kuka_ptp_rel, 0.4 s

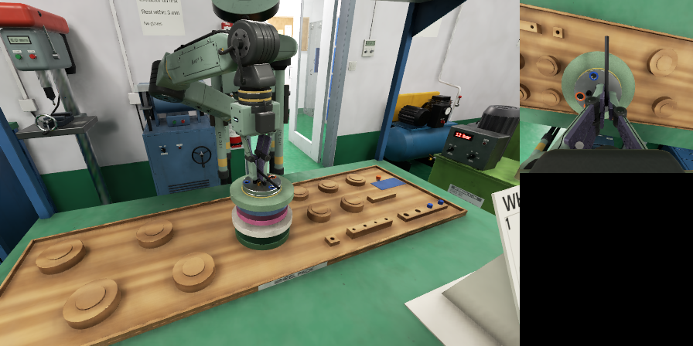R joints 52 115 -76 93 116 -101 19, 712 -2 186, 0 0 -100, 46 -89 0, 4. Torso joints 618. Base. Camera 1175 -24 418, -89 6 -45, 7 100 -1

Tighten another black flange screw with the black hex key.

PTP_REL {A1 0.77, A2 0.57, A3 -0.25, A4 0.04, A5 0.53, A6 0.40, A7 33.54}
GRIP(0.0)
